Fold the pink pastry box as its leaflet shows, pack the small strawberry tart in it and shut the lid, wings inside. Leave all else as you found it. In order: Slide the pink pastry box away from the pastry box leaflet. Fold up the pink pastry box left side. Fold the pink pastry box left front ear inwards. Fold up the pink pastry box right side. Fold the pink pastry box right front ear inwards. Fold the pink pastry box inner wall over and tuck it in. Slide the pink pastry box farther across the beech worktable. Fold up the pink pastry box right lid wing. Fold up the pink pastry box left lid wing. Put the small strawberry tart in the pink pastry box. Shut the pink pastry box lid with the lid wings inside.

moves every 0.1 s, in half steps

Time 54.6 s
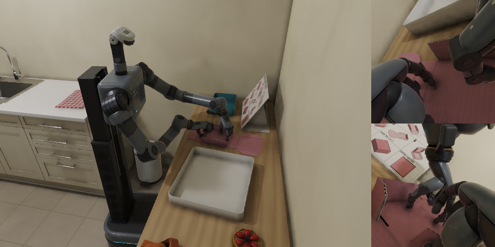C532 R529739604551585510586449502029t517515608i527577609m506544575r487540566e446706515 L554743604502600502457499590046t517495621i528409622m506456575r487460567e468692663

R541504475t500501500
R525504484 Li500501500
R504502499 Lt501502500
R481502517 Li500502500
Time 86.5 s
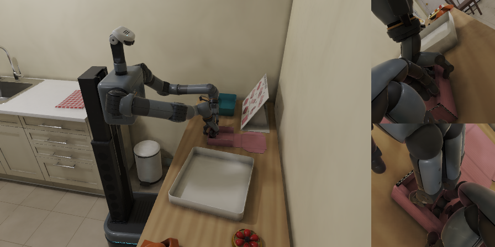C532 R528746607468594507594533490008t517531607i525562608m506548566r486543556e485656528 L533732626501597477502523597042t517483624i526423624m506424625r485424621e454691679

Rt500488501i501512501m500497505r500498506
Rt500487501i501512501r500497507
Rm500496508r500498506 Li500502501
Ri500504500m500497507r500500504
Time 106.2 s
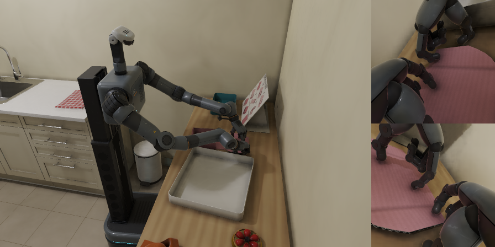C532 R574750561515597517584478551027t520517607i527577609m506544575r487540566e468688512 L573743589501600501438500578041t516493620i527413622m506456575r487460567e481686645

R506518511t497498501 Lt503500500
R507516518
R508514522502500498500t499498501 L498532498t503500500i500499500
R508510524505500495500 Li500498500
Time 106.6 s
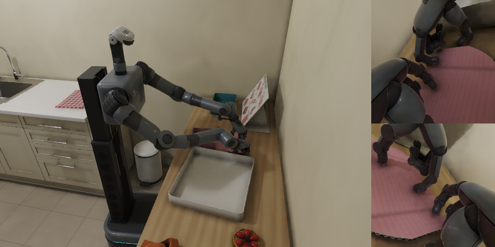C532 R574750564515598516584479550028t515516607i527577609m506544575r487540566e468688514 L573743589502600501438500578042t516494620i527415622m506456575r487460567e482686645

R506502521508500491500t501499501 L498532500i500497500
R505490517508500487500t502499501 Lt504500501
R505476515511500484500
R507470520513500484500t502500500 Li501496500
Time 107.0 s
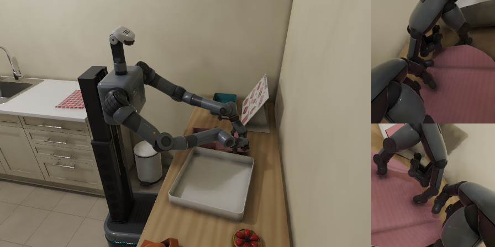C532 R575747568523595522581469549030t516514609i527577609m506544575r487540566e465691513 L573743589501600501438500579042t517494620i527415621m506456575r487460567e482686645

R507474528513500484500
R508480534508500489500t502501499
R509488540t502502499 Li501495500
R511498551497498506500i500502501
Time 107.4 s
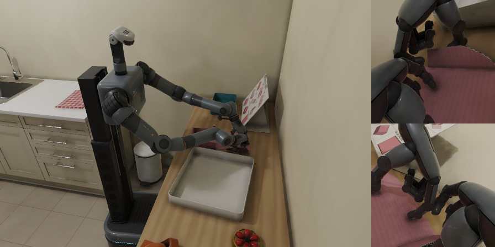C532 R576742572531591527579460546028t517514609i526573608m506544575r487540566e463693515 L573743589501600501438500579041t517493620i527414622m506456575r487460567e482686645

R511510563489498516500i500505502 L496532497t503502501
R507514560489496516500t501502499i501509503 L497532495i500495500
R501518551t501503499i501513505
R495512528503496496500t501503498i501516506 L496532487t502504501i501494499
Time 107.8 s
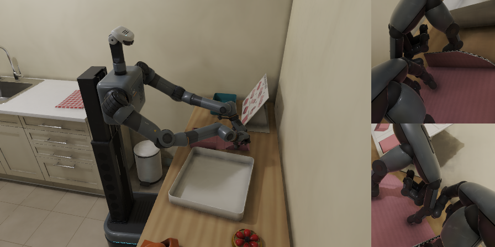C532 R577742575524594523582467547024t517515608i526567604m506544575r487540566e467689520 L573743590501600499437501577040t518491620i527414623m506456575r487460567e481686646

R493506505509496485500i502518506 Lt502505501i501494498
R492512486504496491500i502518506 Lt501506501
R494516477495496503500t502501499i501515504 L496532489t501506501i501493498
R497490471492498509500t502500500 L496532491t501506501i501492498
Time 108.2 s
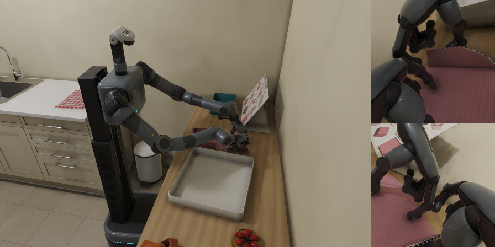C532 R576743572529592527579461547030t517517607i527583611m506544575r487540566e463693514 L573743590500600500437500578041t518493620i527415621m506456575r487460567e481686645

R501448470 L495530493t501506501
R502448478t501499500i500499499 L495530495
R503478486t499499500i499492498 Lt502503501i500503501
Ri499490498 L494530501i499505501
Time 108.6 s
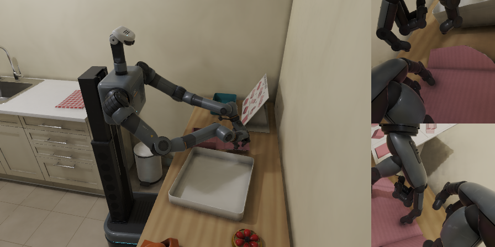C532 R575734567527593525580464548031t519517607i527584611m506544575r487540566e463692508 L574743588500600502438498578049t516497620i528408620m506456575r487460567e482686644

Li499506502
Lt504500500
R504504503 L493530505i499506501
R504514501497500504500t500499501 Lt504498500
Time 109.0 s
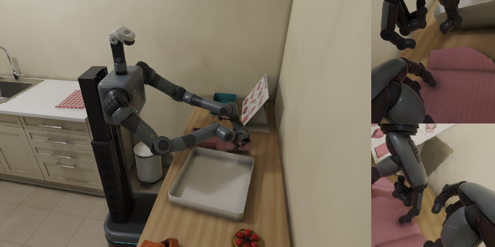C532 R575734567527593525580464548028t518517607i527577609m506544575r487540566e463692508 L574743588501600501438500578049t515498620i528409622m506456575r487460567e482686644

R505538495492498511500 L493532505i499507500
R503558492489498514500 Lt505497501
R503564494492498513500 Lt505497501i499507500
R503556505495500505500 Lt505497501
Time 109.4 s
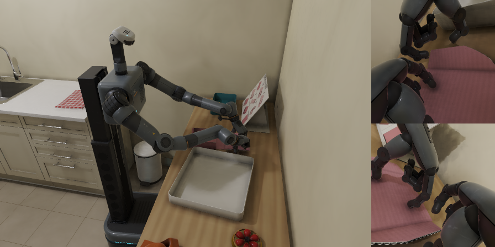C532 R575744565519596520582473551029t518516608i527577609m506544575r487540566e466690512 L573743588501600502438499579045t516497620i527413621m506456575r487460567e482686644

R506532521500500498500 Lt505497500
R507508530505500495500
R506488525508500491500 Lt506497499
R504478523508500487500
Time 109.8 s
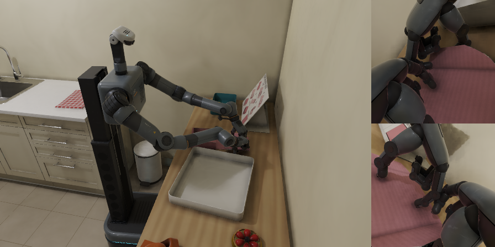C532 R575747570522595522581469549028t518516608i527576609m506544575r487540566e466691515 L573743589501600501438500578043t517495620i527414622m506456575r487460567e482686645

R505474527511500484500i500501499 Lt505497500
R504476535511498486500 L494532497i500502500
R504480543t499501499i500502499 Lt504498500
R505488550500496500500i500504501 Lt503499500i500498500
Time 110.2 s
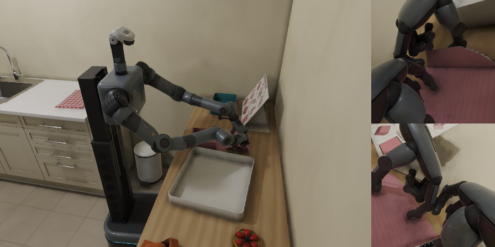C532 R576742573531591527579460546027t517515609i526573607m506544575r487540566e464693516 L573743590502600501438500578039t518493620i527418622m506456575r487460567e481686645

R506500558495496507500 Li501496499
R505506564492496513500t501501499i501508503
R502514565489494516500i501512504 L497532485t502501501i501493499
R501518561489494514500i501515505 L497532483t501503501i501490499
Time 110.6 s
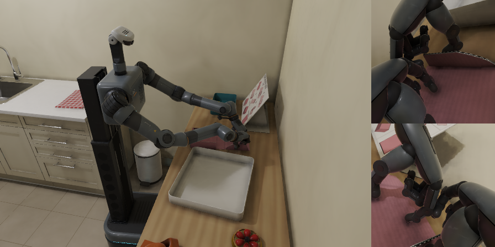C532 R578742576524594522582468547024t516515608i526567604m506544575r487540566e468689521 L573743591501600499436501577035t520491619i526422622m506456575r487460567e481687646

R498518557t503502499i502518506 Lt499504501i501487498
R496516546500494500500i502521507 Lt499505501i501485498
R491508527508494487500i502524507 L498530479t499506502i502483498
R489504506509494481500t503502499i502526507 Lt498507502i502482498
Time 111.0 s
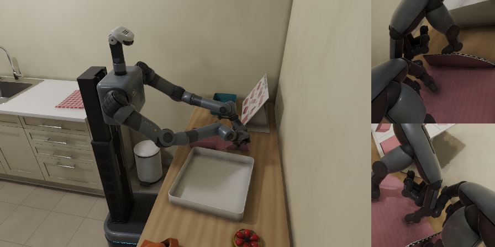C532 R577742576526593525581465547025t516516608i526571606m506544575r487540566e467690520 L573743591501600498436502577035t519490619i527421622m506456575r487460567e481687646

R489510492502494490500t503501499i502524505 L497530481t498508502i502480497
R495502483496496501500 L497530483t498509502i502480497
R500464465i500501500 L497532495t500506501i500494498
R499438469t502499500i500494500 L496532499t501505501i500506501
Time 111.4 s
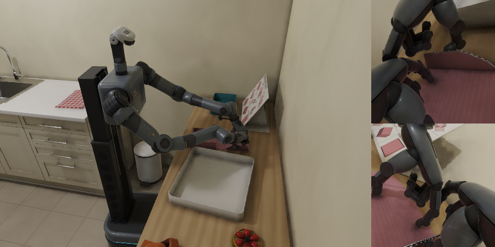C532 R576739573529592526579462548036t518517607i528594612m506544575r487540566e464693513 L573743588500600501438499578051t516497620i529401619m506456575r487460567e482686644

R499458482t501499500i499489499 Li499510502
R503490494t499499500i499487498 L495530503t502502501i499509502
R506504501500500502500t498499501i499489498
Lt504500500i500504501
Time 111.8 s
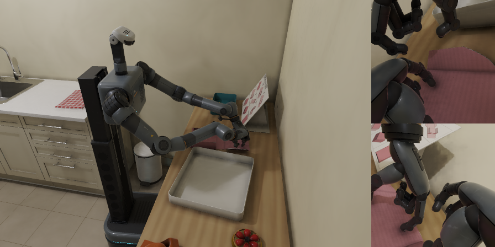C532 R575733570529592526579462548029t518516607i527580610m506544575r487540566e463692510 L574743588501600502438499578049t514499621i528410621m506456575r487460567e482686644

R503498507497500504500t499494506i500502505 L493520507t503494495i499508494
R501486518492500511500t499490512i500507511 L493492507t503487487i499513488
R498478532489500518500i500505509 L495460503t503483495i499510500m500500499r500500499
R494484542485500524500i500505506e537464529 L503428507t502481497i499515497m500500497r500500497
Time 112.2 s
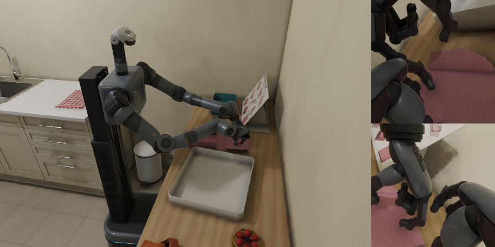C532 R575731573522595521581470550041t517507618i527584619m506544575r487540566e466690512 L573740588500600501438499578030t517486612i527422614m506456574r487460567e481686647

R490494545483500525500e543454530 L505426519496498497500t501477495i498522491
R487508547481500527500t500499500e542450538 L512442535493498493500t500506496i501496494m500500502r500500501
R487526547481498525500t500499500 L521462551490498490500t499508497i501494498m500500502
R489548537484498519500 L530480579486498489500t499508498i501490500m500500503
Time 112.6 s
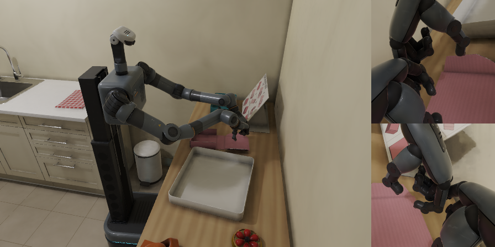C532 R573730580506599512585489551045t517506620i528591621m506544575r487540566e475680520 L574730594503600498437503577015t518476610i526433609m506457573r487460565e479686654

R486572522487498514500i499494501 L538486592484496487500t499505498i501488499m500499502
R486582501i499489502 L541490589484492487500t500504499i501486499m500500501
R486576485i498479504 L540496572484490489500i501486500
R495536495i499488501 L516534533i500494500
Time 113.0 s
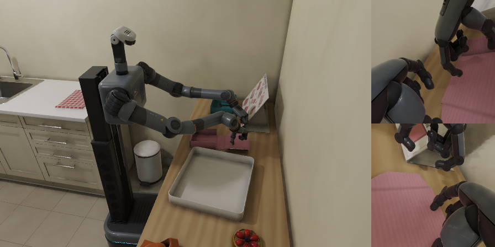C532 R571742584498600505586499551044t517505620i527587622m506544575r487540566e476679529 L581731613513598488437517576029t517484608i527420608m506456575r487460567e477685660

Ri500499500 L504560513496496501500i500502501
Ri500503499 L501558504498496500500i500504501
R500506500 L500544502
R498518502i500502500 L498522500i500502500
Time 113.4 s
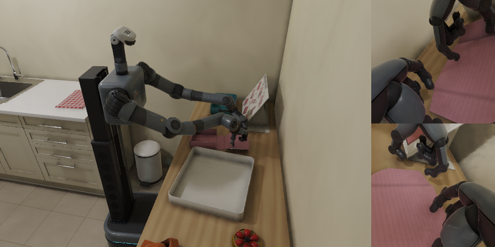C532 R572744584498600505585499552044t517505620i527586621m506544575r487540566e475679529 L581742614513598486436519574028t517484608i527422609m506456575r487460567e477687656

R498532502
R498538502
R498534502
hold
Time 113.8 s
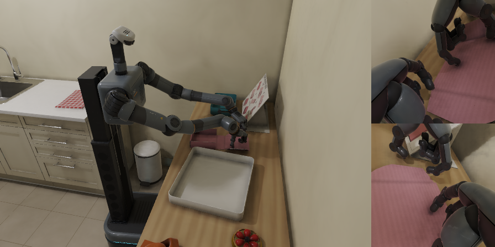C532 R572747584499600505585498552044t516505620i527587621m506544575r487540566e476677534 L580742614514598487436519574028t517484608i527423609m506456575r487460567e477687656

hold
Rt501500501 L508508501
hold
R496534499i500502501 L506504503
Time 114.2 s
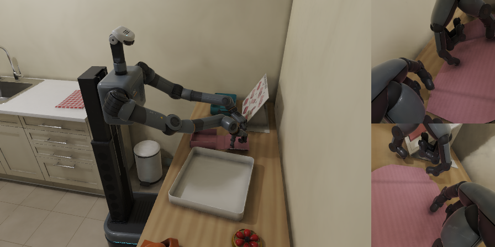C532 R572747584499600505585498552044t516505620i527586621m506544575r487540566e476677534 L580742614514598487436519574028t517484608i527423609m506456575r487460567e477687656

L506506503
R496536497t502501501 L506520503500512502500
Rt502501500 L504538503500524502500
L504532503500520500500
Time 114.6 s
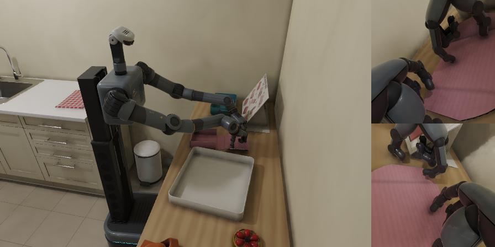C532 R572747584499600505585498552044t516505620i527587622m506544575r487540566e476677534 L580744615513598486440519578028t517484608i527423609m506456575r487460567e480685653

R498536500i500502500 L504518499
L503512486
L501510470
Ri500502501 L501510472
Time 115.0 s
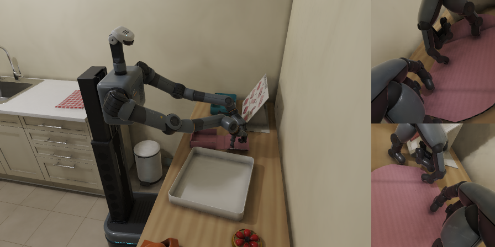C532 R572747584499600505585498552044t516505620i527587621m506544575r487540566e476677534 L579746613512598485445519581028t517484607i527423609m506456575r487460567e481685651

Rt502501501 L503510484
Ri500503501 L504500489496500499500
Rt503502500 L504488489494500499500t504499500
R496536499i500504500 L505480485492500499500
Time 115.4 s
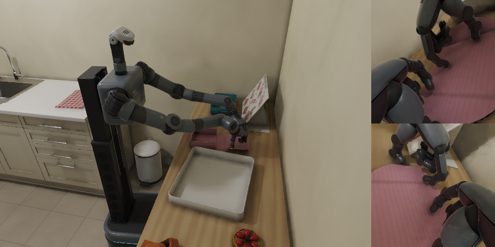C532 R572747584499600505585499552044t516504621i527585621m506544575r487540566e476677534 L579744611513598484446520581030t514486609i527423609m506456575r487460567e480685653

L503480482492500497500t505498499
Ri501505501 L504482480492500497500t506497499
L504482476492498497500t507496498
Rt503502500 L504486480492498497500t502498499
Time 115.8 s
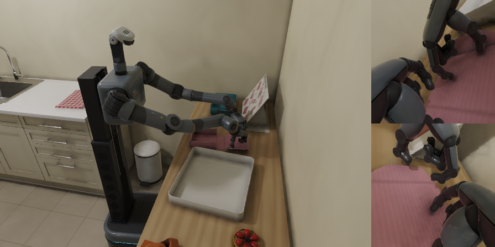C532 R572747584499600505585498553044t517505620i527587622m506544575r487540566e476677534 L579739607516597480447526581028t519484608i527423609m506456575r487460567e478687654

Rt503502500i500505500 L502492490492498497500t498500500
R498536500 L505498495
L508506503
R498536502 L511510526505500505500
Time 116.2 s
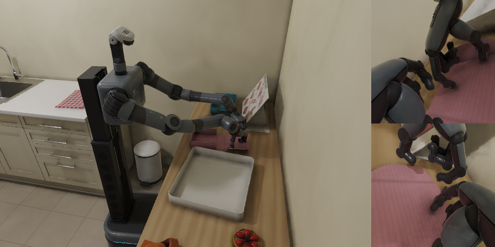C532 R571747584499600505585498553044t517506620i527588621m506544575r487540566e476677534 L578737606518596477447529579027t518484608i527423609m506456575r487460567e477688655

Ri500503501 L516520556512500510500
Rt503500501 L517540552512500510500
L513562531509500508500
R498536502 L508554510505500505500
